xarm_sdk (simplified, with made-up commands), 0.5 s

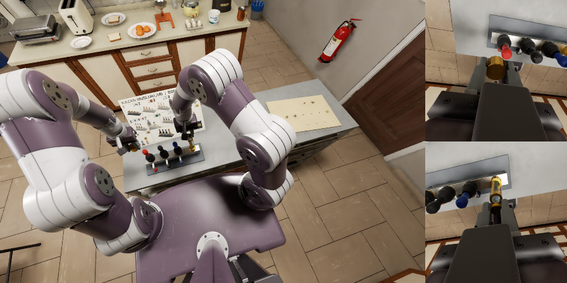R 401 -10 1057, 0 0 -100, 0 -100 0, 20. L 397 245 1069, 0 -1 -100, -1 -100 1, 34. Base. Camera 4 -16 1713, 45 -13 -89, -27 -96 0
right.set_servo_cartesian([401.5, -10.4, 1056.7, 179.8, 0.0, 0.0])
right.set_gripper_position(181)
left.set_servo_cartesian([397.2, 244.9, 1069.3, 179.4, -0.2, -0.8])
left.set_gripper_position(308)
base.move(0.0, 0.0, 0.0)

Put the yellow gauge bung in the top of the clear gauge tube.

right.set_servo_cartesian([401.9, -10.5, 1047.8, 179.9, 0.0, 0.0])
right.set_gripper_position(157)
left.set_servo_cartesian([397.2, 245.1, 1069.5, 179.4, -0.2, -0.8])
left.set_gripper_position(264)
base.move(-0.1, 0.2, 0.0)
